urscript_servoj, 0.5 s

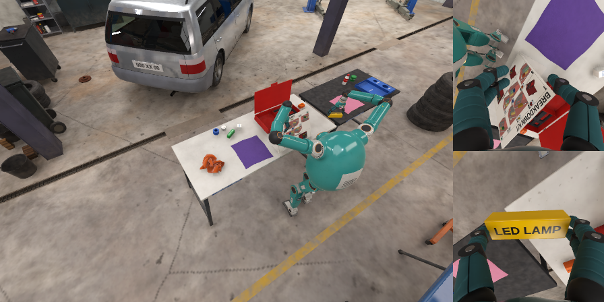R joints 103 89 -95 103 105 -79 -40, 440 -383 177, -1 0 -100, 31 95 0, 126, tips 0 -74 146, 12 69 146, -12 69 146. L joints 149 99 -114 122 -59 95 86, 322 319 330, 0 0 -100, 77 64 0, 64, tips 0 41 145, 12 -40 147, -12 -40 147. Torso joints 476. Base. Camera -614 1091 1495, 58 -19 -79, -32 -95 -1
servoj([1.7921, 1.5617, -1.6516, 1.7935, 1.8352, -1.3873, -0.7012]) # right
rq_move(1) # right
set_thumb([0.000, -0.074, 0.146]) # right
set_index([0.012, 0.069, 0.146]) # right
set_middle([-0.012, 0.069, 0.146]) # right
servoj([2.5966, 1.7313, -1.9893, 2.1275, -1.0296, 1.6642, 1.5074]) # left
rq_move(126) # left
set_thumb([0.000, 0.041, 0.145]) # left
set_index([0.012, -0.040, 0.147]) # left
set_middle([-0.012, -0.040, 0.147]) # left
set_torso([0.476])
set_base([0.000, 0.000, 0.0000])

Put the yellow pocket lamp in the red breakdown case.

servoj([1.7938, 1.5652, -1.6509, 1.8000, 1.8331, -1.3869, -0.6969]) # right
rq_move(31) # right
set_thumb([0.000, -0.057, 0.151]) # right
set_index([0.012, 0.055, 0.150]) # right
set_middle([-0.012, 0.054, 0.149]) # right
servoj([2.5972, 1.7332, -1.9893, 2.1287, -1.0296, 1.6667, 1.5074]) # left
rq_move(127) # left
set_thumb([0.000, 0.041, 0.146]) # left
set_middle([-0.012, -0.040, 0.146]) # left
set_base([0.088, -0.032, 0.2515])
